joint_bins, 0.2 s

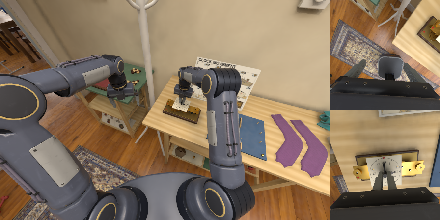R joints -13 54 -18 67 -6 61 35, 603 -186 111, 0 0 -100, -49 -87 0, 12. L joints -16 29 -1 85 -20 72 23, 496 142 250, 0 0 -100, 0 -100 0, 110. Torso joints 505. Base. Camera 50 -10 736, 62 -7 -78, -11 -99 0

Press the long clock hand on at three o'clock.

128 128 128 128 128 129 128 62 128 128 128 128 128 128 128 255 128 128 128 128
